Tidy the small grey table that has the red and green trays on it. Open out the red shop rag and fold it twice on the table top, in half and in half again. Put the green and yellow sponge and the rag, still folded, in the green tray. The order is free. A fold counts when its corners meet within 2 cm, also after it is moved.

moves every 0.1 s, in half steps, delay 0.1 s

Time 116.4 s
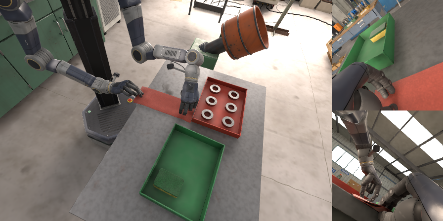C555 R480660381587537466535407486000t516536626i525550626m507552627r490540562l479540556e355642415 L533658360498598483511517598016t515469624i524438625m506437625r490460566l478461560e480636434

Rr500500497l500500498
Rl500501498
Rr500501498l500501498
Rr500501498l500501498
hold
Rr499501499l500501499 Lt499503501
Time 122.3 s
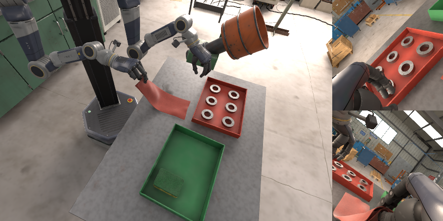C555 R487630378560576477571435472000t515535626i525549625m506552627r490543556l478542551e366641400 L553638403511599492420514558016t515469624i524438625m506438625r490460566l479461559e472640443

hold
R532504489504498514500
R567510476509498526500
R581510469511500530500
R579514471513500532500
R575518478511498530500
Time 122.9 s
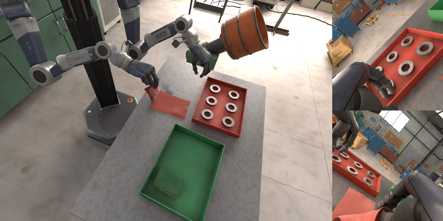C555 R500633373545588483582452469000t515535626i525549625m506552627r490543556l478542551e380633382 L553638402511599492420514558016t515469624i524438625m506438625r490460566l479461559e472640443

R569524480511498530500
R565530478511500530500
R563536478511500528500
R557540480511498526500
R551542482509498522500
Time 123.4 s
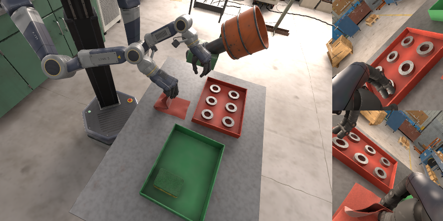C555 R519642367518598493592480466000t515535626i525549625m506552627r490543556l478542551e406614373 L553638403511599492420514558016t515469624i524438625m506438625r490460566l479461559e472640443

R546542485505498516500
R540544487504500512500
R532538487502500508500
R526534489502500506500
R514522494500500504500
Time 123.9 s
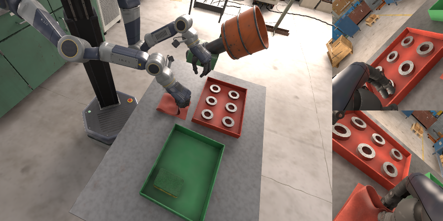C555 R530653363505600498594495466000t515535626i525549625m506552627r490543556l478542551e424599381 L553638403511599492420514558016t515469624i524438625m506438625r490460566l479461559e472640443

R500508500500500502500
hold
hold
R494506500 Lt500502500i500498500m500498500
Rt501514495i497496498m500495496r500499501l501499501 Lt500505500i500494500m500494500
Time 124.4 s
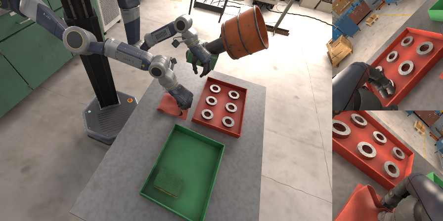C555 R532654363504600499594496466000t515535626i525549625m506552627r490543556l478542551e429593386 L552638403511599492420514558016t515469624i524438625m506438625r490460566l479461559e472640443

Rt500503498i500506501m500505498r500499502l500500503 Li500495500
Rt500493499i499515500m500514499r500497506l501498507
Rt500489499i500514499m500515499r500498505l500498504
Rt500489500i499513499m500511500r500499504l500499502
Rt500495500i499507500r500500502l500500502
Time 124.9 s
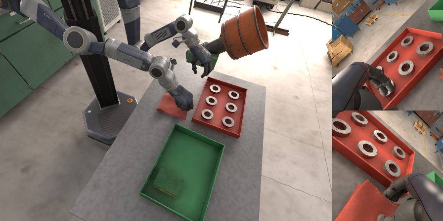C555 R532655363503600499594497466021t515529624i525564625m507566625r490540562l478540557e429593386 L553638403511599492420514558026t515474624i524432625m506432625r490460566l479461559e472640443

Ri499503500m500501500r500500502
Rr500500502
Rr500500502
Rr500500502l501499501
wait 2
R500490500498500494500
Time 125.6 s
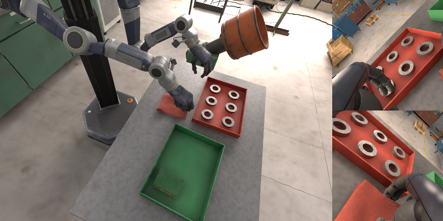C555 R532655363503600499594497466028t515526624i523568625m507568625r490540566l479539559e429594386 L553638403511599492420514558027t515474624i524432625m506432625r490460566l479461559e472640443

R506478496494500484500
R508470494491502480500 L496498500500498500500
R504464494493502480500 L496498498500494500500
R496454490495502482500 L494498496500486500500
R486448484496502488500e469510463 L490498492502476502500
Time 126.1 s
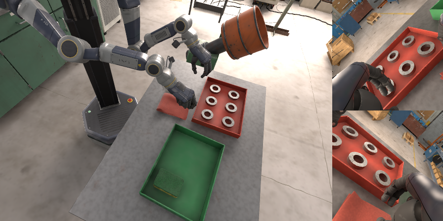C555 R534648361518598493592481466028t515526624i523568625m507568625r490540566l479539559e423599381 L553638402511599492418514555027t515474624i524432625m506432625r490460566l479461559e471640443

R465454481496504492500 L484498487502468502500
R443462480498506494500 L481500481502466502500
R425472480500506496500 L477502475500468504500
R419478483500506498500 L475502471500470504500
R413482481498508498500 L475504471500470502500
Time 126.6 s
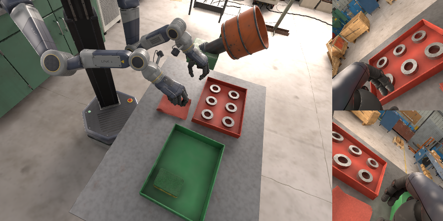C555 R521638355524597490589474462028t515526624i523568625m507568625r490540566l479539559e410607370 L548638397510599496405511529027t515474624i524432625m506432625r490460566l479461559e469640442

R409482481498508498500 L475504471500468502500
R407482479500508498500 L473504469502466504500
R403480477500508498500e428534492 L473504467502466504500
R399482477498508498500e424534498 L471506465500466502500
R395486479498508498500e424536510 L471506465500466502500
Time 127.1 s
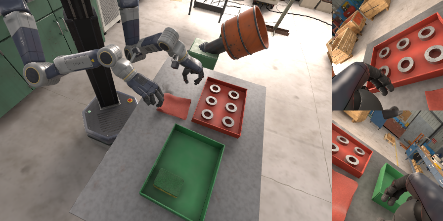C555 R494632349526595486584470454028t515526624i523568625m507568625r490540566l479539559e385621367 L541640387508600500400508495027t515474624i524432625m506432625r490460566l479461559e469638434

R393490479498508500500 L471508463500468504500
R393494479498508500500 L469512463498470504500
R393496479498506500500 L469514463498472502500
R391496479498506498500 L471514461498472502500
R391496479500506498500e436532554 L471514461498472504500
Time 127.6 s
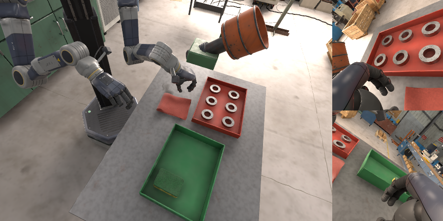C555 R467630343527595483580468450028t515526624i523568625m507568625r490540566l479539559e368630374 L533643378505600501405505470027t515474624i524432625m506432625r490460566l479461559e469635427

R393496481500506500500 L471516463500472504500
R393496481498506500500 L471516461500472504500
R393496481498508500500 L473516461498472502500
R426498486 L479510475498480502500
R470500495
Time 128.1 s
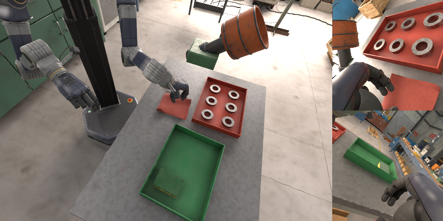C555 R439629338528594480575465444028t515526624i523568625m507568625r490540566l479539559e355639394 L525648367502600501416503446027t515474624i524432625m506432625r490460566l479461559e468630416

hold
R502500502500500500500 L502500502
R500500502
hold
hold
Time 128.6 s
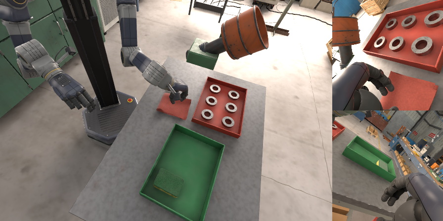C555 R437629337528594480576466444028t515526624i523568625m507568625r490540566l479539559e355639396 L525648367501600501417502444027t515474624i524432625m506432625r490460566l479461559e468629415

hold
R500500502
hold
L500498504
R500500502
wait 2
L470510501500496500500
L442520500500492500500e466506505
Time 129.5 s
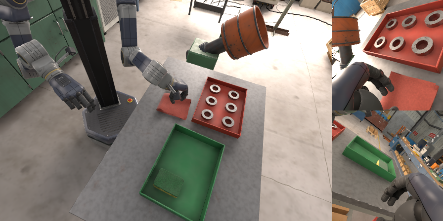C555 R437629337528594480576466444028t515526624i523568625m507568625r490540566l479539559e355640396 L525648367501600501417502444027t515474624i524432625m506432625r490460566l479461559e468629415

L438528498500492500500e456506505
L450532498
L476528497500498500500
L500520494
L514510494
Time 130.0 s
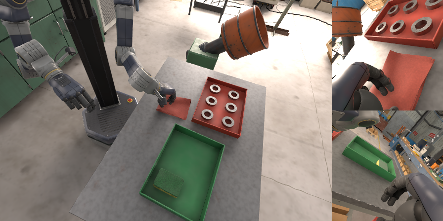C555 R437629337528594480576466444028t515526624i523568625m507568625r490540566l479539559e355640396 L513655366502600501420502440027t515474624i524432625m506432625r490460566l479461559e460631417

L518500495
L514490498
L508484502
L510480506
L516478507
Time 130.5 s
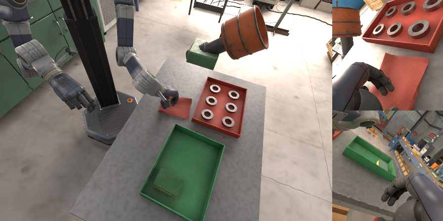C555 R437629337528594480576466444028t515526624i523568625m507568625r490540566l479539559e355640396 L516655364501600501420502440027t515474624i524432625m506432625r490460566l479461559e462630415

L526484509500504500500
L536490513500506500500
L547492519500506500500
L549492518500506500500
L530494511
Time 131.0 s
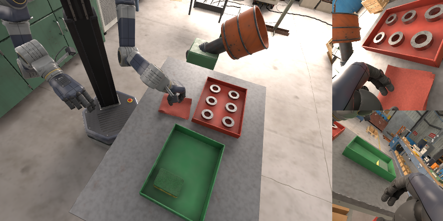C555 R437629337528594480576466444028t515526624i523568625m507568625r490540566l479539559e355640396 L525651367501600501418502443027t515474624i524432625m506432625r490460566l479461559e465629415

hold
L500498502
hold
L500500504
L510508508
L520516511
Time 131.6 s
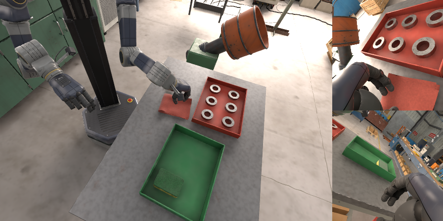C555 R437629337528594480576466444028t515526624i523568625m507568625r490540566l479539559e355640396 L529651368501600501417502444027t515474624i524432625m506432625r490460566l479461559e467629415

L522520511
L518522509
L510520508
L504518504
L500510502
